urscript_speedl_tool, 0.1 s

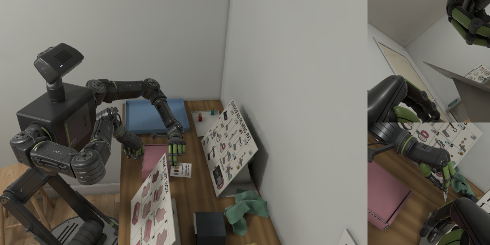R -192 947 1147, -9 100 0, 100 9 4, 11, tips 15 34 124, 24 60 125, 6 60 125, -10 40 66, -22 39 59. L -19 982 1147, 7 52 -85, 0 86 52, 0, tips 15 -39 123, 24 -51 125, 6 -49 126, -10 -43 56, -22 -42 50. Base. Camera 1142, 1 56 83, 100 -3 0

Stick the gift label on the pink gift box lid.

speedl(in_tool([0.006, 0.006, 0.009, 0.00, 0.00, 0.00]), a=5) # right
rq_move(225) # right
set_thumb([0.000, 0.000, 0.000]) # right
set_index([0.000, 0.000, 0.000]) # right
set_middle([0.000, 0.000, 0.000]) # right
set_ring([0.000, 0.000, 0.000]) # right
set_little([0.000, 0.000, 0.000]) # right
speedl(in_tool([0.141, 0.091, -0.158, 0.12, 0.02, 0.23]), a=5) # left
rq_move(255) # left
set_thumb([0.000, 0.000, 0.000]) # left
set_index([0.000, 0.000, 0.000]) # left
set_middle([0.000, 0.000, 0.000]) # left
set_ring([0.000, 0.000, 0.000]) # left
set_little([0.000, 0.000, 0.000]) # left
set_base([0.000, 0.000, 0.00])
